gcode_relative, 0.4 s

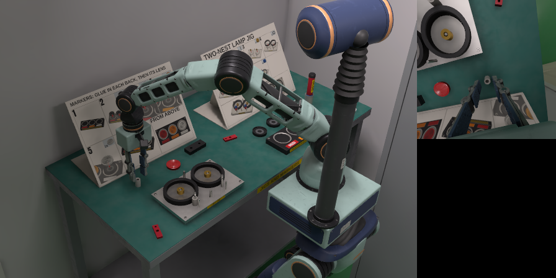R 491 354 940, -1 0 -100, -1 100 0, 33. Base. Camera -610 1094 2055, 58 -56 -60, -69 -72 1

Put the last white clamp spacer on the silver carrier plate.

G91 G1 X-0.5 Y1.0 Z-0.1
